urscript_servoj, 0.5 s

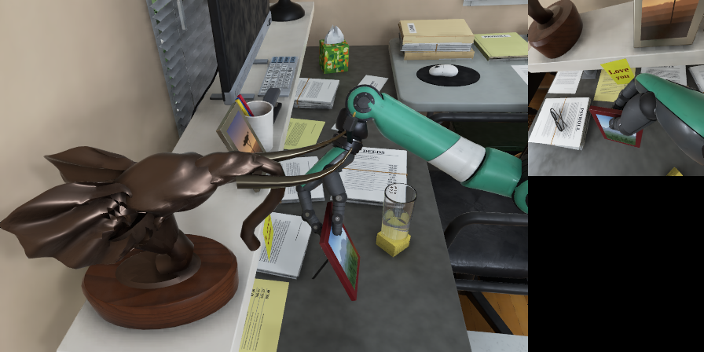R joints -74 10 105 34 -99 18, 52 501 221, -64 -26 -72, 7 91 -40, 7, tips 22 43 154, 30 70 155, 6 71 155. Camera -570 486 844, 77 18 -61, 16 -98 -8
servoj([-1.2872, 0.1677, 1.8276, 0.5854, -1.7289, 0.3155])
rq_move(241)
set_thumb([0.022, 0.043, 0.154])
set_index([0.030, 0.070, 0.155])
set_middle([0.006, 0.071, 0.155])

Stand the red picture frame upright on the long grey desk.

servoj([-1.2898, 0.1752, 1.6781, 0.5756, -1.6354, 0.2293])
rq_move(255)
set_thumb([0.025, 0.062, 0.148])
set_index([0.029, 0.059, 0.151])
set_middle([0.006, 0.064, 0.152])
